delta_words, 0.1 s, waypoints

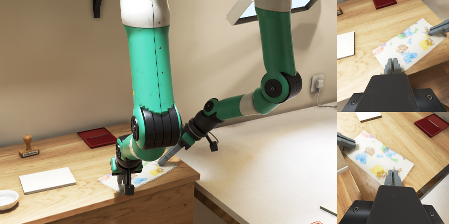R -13 637 1285, -66 74 10, 15 0 99, 4. L -128 637 1155, -17 74 65, 97 1 25, 4. Base. Camera 1518, 0 34 94, 100 -1 0

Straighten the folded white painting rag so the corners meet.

R right 28 up 1 near 4 tipaway 1 open 3 L right 3 up 1 near 28 tipnear 1 open 2 B500500500
